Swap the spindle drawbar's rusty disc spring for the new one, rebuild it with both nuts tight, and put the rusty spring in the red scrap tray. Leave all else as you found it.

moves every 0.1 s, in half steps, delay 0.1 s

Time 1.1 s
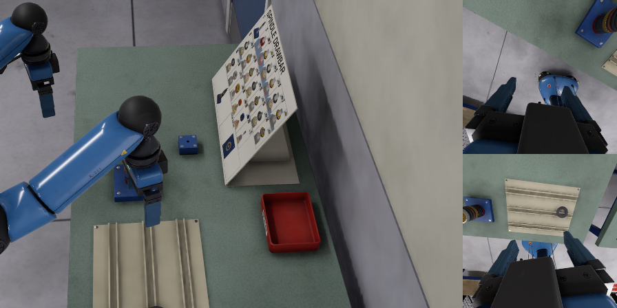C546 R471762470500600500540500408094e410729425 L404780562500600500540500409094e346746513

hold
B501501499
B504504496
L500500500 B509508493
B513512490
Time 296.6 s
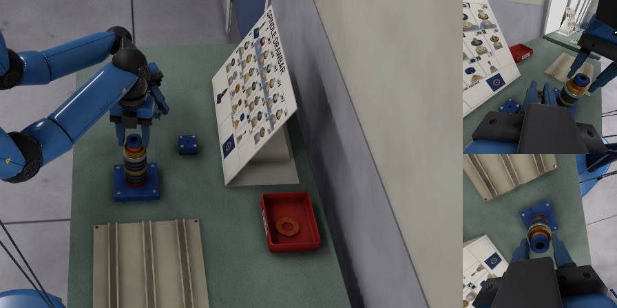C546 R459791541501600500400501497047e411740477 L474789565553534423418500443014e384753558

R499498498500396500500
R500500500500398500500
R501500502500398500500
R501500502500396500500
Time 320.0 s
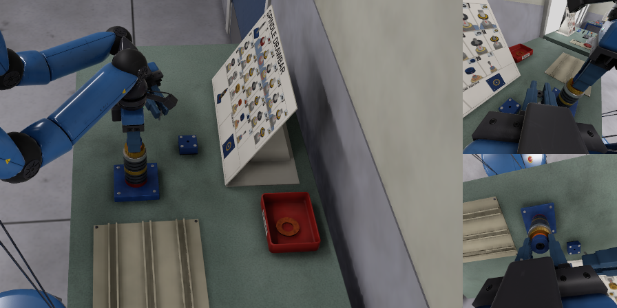C546 R460791540500600500487500599035e411740477 L474788565553534423418500443014e384753558

R502498499500556500500
R502498499500578500500
R502500499500588500500
R502500499500590500500
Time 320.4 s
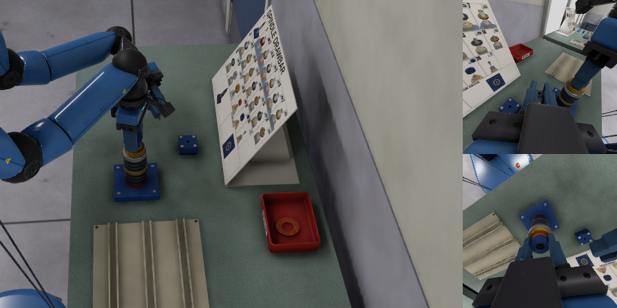C546 R460791540500600499527500596035e411740477 L474789565553534423418500443014e384753558

R502500499500590500500
R502500499500588500500
R502498499500568500500
R502498499500546500500
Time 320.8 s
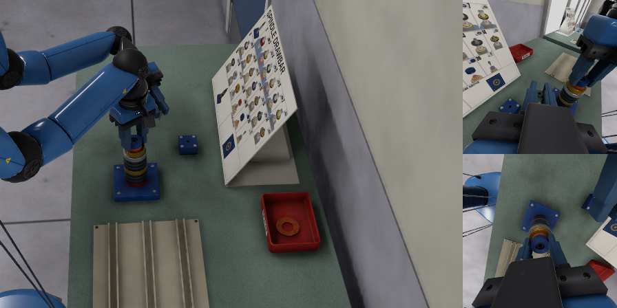C546 R459791540500600500582500558035e411740477 L474789565553534423418500443014e384753558

R500498500500526500500
hold
hold
hold
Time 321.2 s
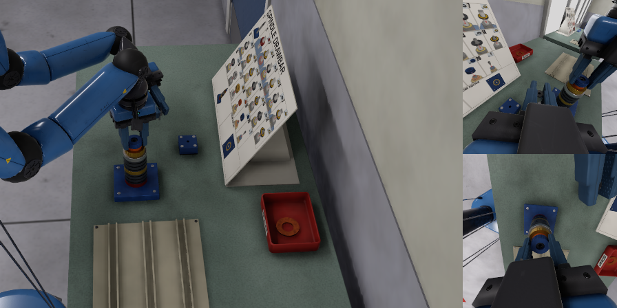C546 R459791540500600500592500539035e411740477 L474789565553534423418500443014e384753558

R500498497500514500500
R500498497500528500500
R500498497500532500500
R499498498500530500500
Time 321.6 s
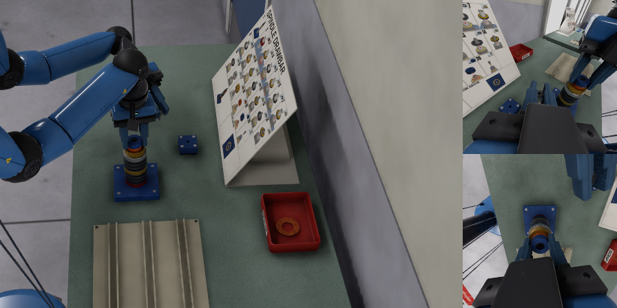C546 R459791540500600500596500526035e411740477 L474789565553534422418500443014e384753558

R499498498500520500500
hold
hold
R500498497500514500500
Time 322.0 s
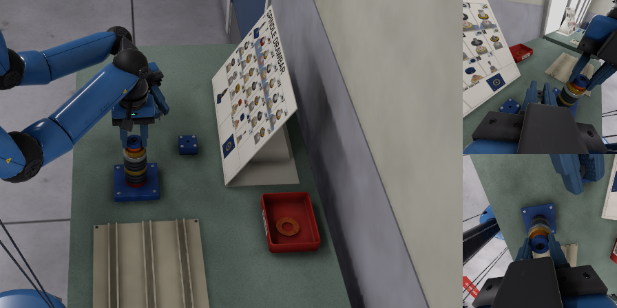C546 R459791540500600500599500515035e411740477 L474789565553534423418500443014e384753558

R500498497500528500500
R499498498500532500500
R499500498500530500500
R499500498500520500500
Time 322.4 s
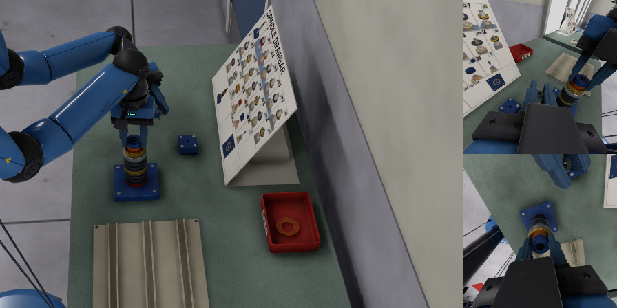C546 R459791540500600500600500497035e411740477 L474789565553534423418500443014e384753558

hold
hold
R499498498500514500500
R499498498500528500500
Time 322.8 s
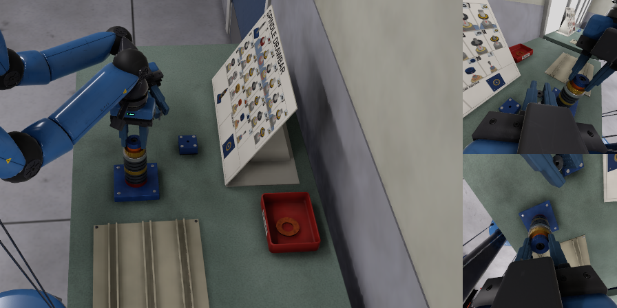C546 R459791540500600500600500491035e411740477 L474789565553534423418500443014e384753558

R499498498500534500500
R499498498500532500500
R499498498500520500500
hold
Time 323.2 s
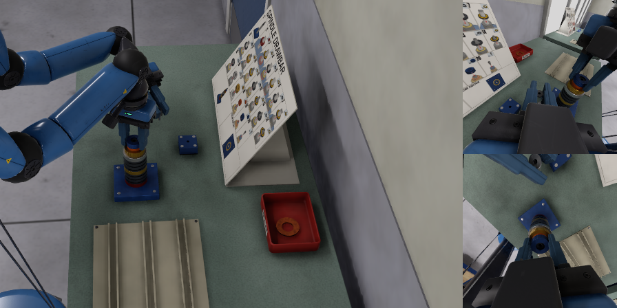C546 R459791540500600500595500469035e411740477 L474789565553534423418500443014e384753558

hold
R499498498500516500500
R500498497500528500500
R500498497500532500500
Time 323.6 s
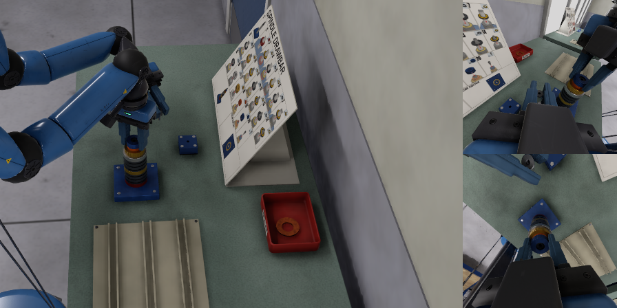C546 R459791540500600500593501464035e411740477 L474789565553534423418500443014e384753558

R500498497500532500500
R500498497500522500500
hold
hold
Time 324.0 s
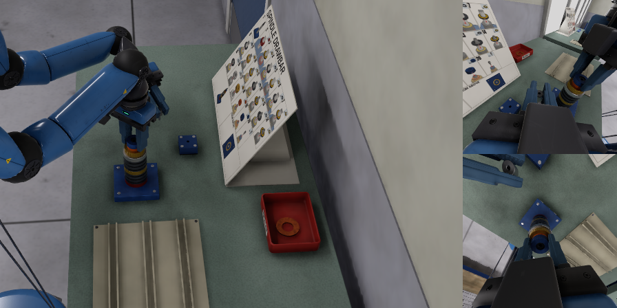C546 R459791540500600500584500446035e411740477 L474789565553534423418500443014e384753558

hold
hold
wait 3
R499498498500508500500
R499498498500514500500
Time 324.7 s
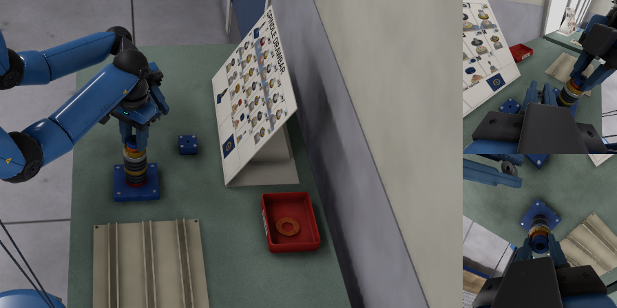C546 R459791540500600500583500445035e411740477 L474789565553534422418500443014e384753558

R499498498500512500500
hold
hold
R499498498500510500500
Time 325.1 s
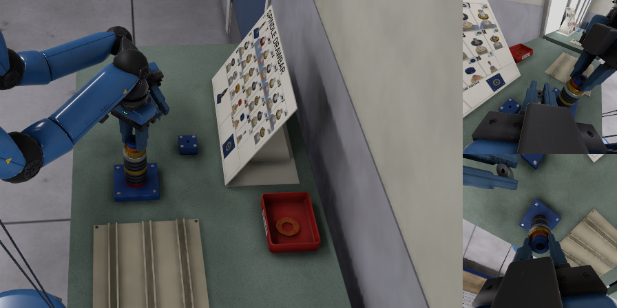C546 R459791540500600500580500440035e411740477 L474789565553534423418500443014e384753558

R499498498500516500500
R499498498500512500500
hold
hold
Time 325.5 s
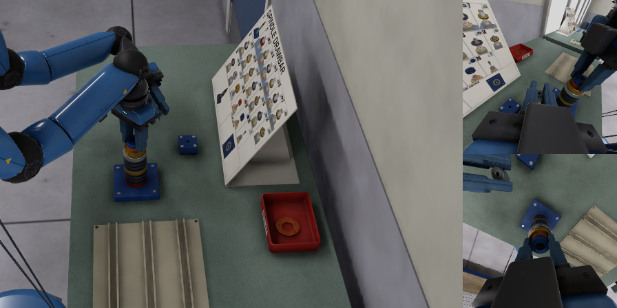C546 R459791540500600500576500435035e411740477 L474789565553534423418500443014e384753558

R499500498500512500500
R499500498500518500500
hold
hold
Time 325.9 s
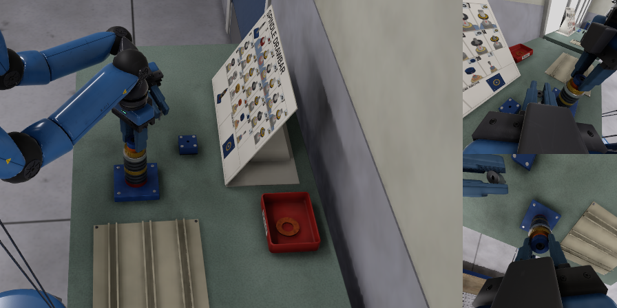C546 R459791540500600500572500430035e411740477 L474789565553534423418500443014e384753558

R499500498500518500500
R499500498500530500500
R499500498500534500500
R499500498500532500500
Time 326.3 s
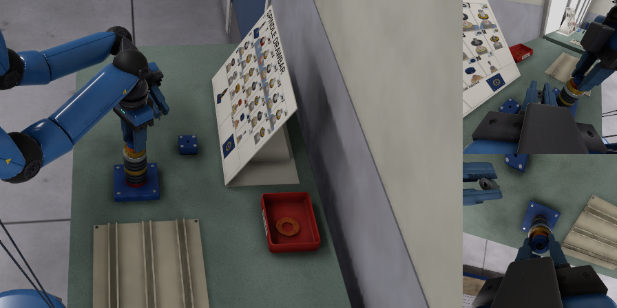C546 R459791540500600500561500421035e411740477 L474789565553534423418500443014e384753558

R499500498500520500500
R499500498500510500500
hold
hold
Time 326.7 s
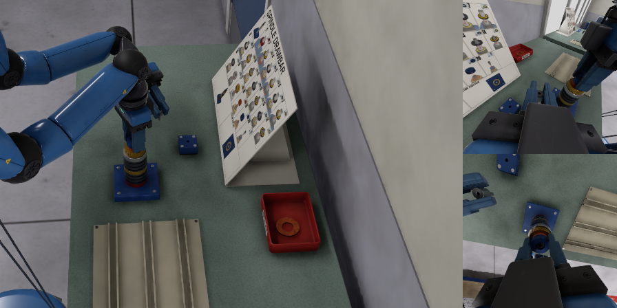C546 R459791540500600500552500415035e411740477 L474789565553534423418500443014e384753558

R499500498500516500500
R499500498500530500500
R499500498500534500500
R499500498500532500500
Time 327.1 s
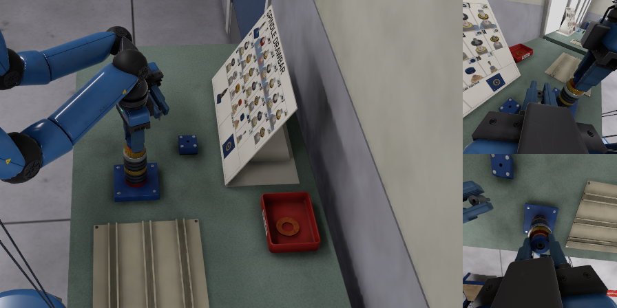C546 R459791540500600500540500409035e411740477 L474789565553534423418500443014e384753558

R499500498500522500500
hold
hold
R499500498500516500500
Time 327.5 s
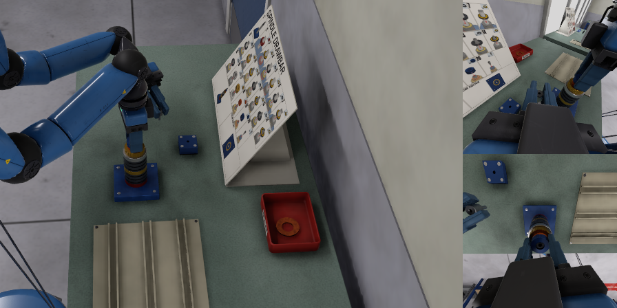C546 R459791540500600500530500405035e411740477 L474789565553534423418500443014e384753558

R499498498500530500500
R500498500500536500500
R500498500500534500500
R500498500500522500500
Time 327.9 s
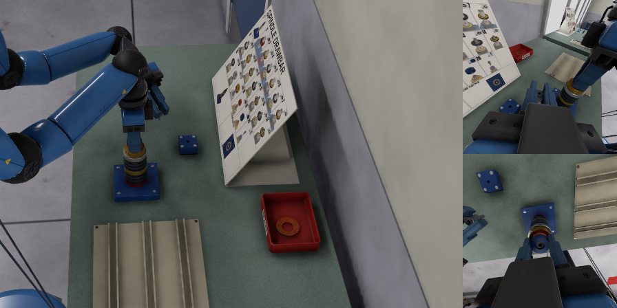C546 R459791540500600500512500401035e411740477 L474789565553534423418500443014e384753558

hold
hold
R502498499500516500500
R500498500500530500500
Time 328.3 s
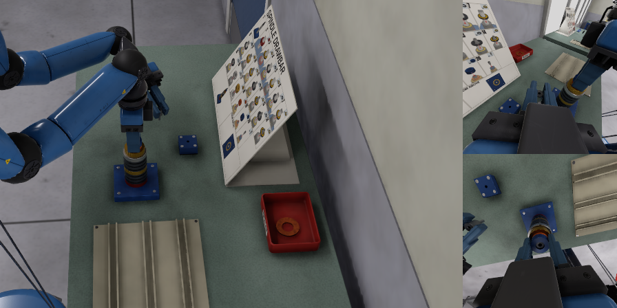C546 R459791540500600500505500400035e411740477 L474789565553534423418500443014e384753558

R500500500500536500500
R500500500500532500500
R500500500500520500500
hold
